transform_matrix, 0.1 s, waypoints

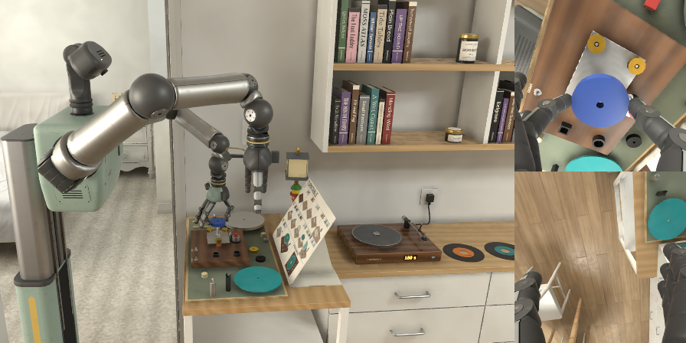R 571 -198 453, 0 0 -100, 0 100 0, 126, tips 0 -75 145, 23 74 147, 0 74 147, -23 74 147. L 439 369 132, -2 -1 -100, 88 48 -2, 59, tips 0 39 145, 23 -82 143, 0 -38 147, -23 -82 143. Base. Camera 519 -1475 954, 4 95 -32, 100 -3 2
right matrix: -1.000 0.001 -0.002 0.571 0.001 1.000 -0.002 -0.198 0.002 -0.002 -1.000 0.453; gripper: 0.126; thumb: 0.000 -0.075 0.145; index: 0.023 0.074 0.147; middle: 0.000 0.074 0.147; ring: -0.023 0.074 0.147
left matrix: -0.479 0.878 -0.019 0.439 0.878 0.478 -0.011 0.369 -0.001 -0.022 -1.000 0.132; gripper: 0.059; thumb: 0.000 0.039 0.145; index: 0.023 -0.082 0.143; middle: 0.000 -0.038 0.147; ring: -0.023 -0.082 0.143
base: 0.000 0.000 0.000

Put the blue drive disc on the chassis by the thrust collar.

right matrix: -1.000 0.001 -0.001 0.571 0.001 1.000 -0.001 -0.199 0.001 -0.001 -1.000 0.453
left matrix: -0.465 0.885 -0.021 0.439 0.886 0.464 -0.015 0.368 -0.003 -0.026 -1.000 0.130; gripper: 0.044; thumb: 0.000 0.034 0.144; middle: 0.000 -0.029 0.146; ring: -0.023 -0.083 0.142
